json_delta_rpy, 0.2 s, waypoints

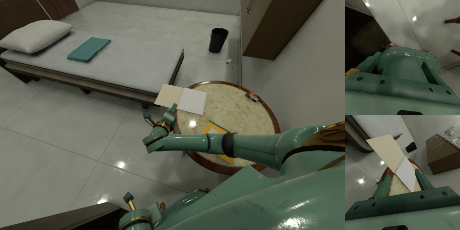R 569 -188 577, 65 -68 -35, -4 -49 87, 65. L 240 91 452, -1 0 -100, 0 -100 0, 110. Camera 281 -39 1064, 46 -25 -85, -48 -88 0

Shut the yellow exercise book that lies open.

{"right": {"position": {"x": 4.5, "y": 1.3, "z": -4.5}, "rotation": {"roll": 0.0, "pitch": 0.3, "yaw": 0.0}}, "left": {"position": {"x": -0.6, "y": 0.4, "z": -0.4}, "rotation": {"roll": 0.3, "pitch": -0.3, "yaw": 0.1}}}
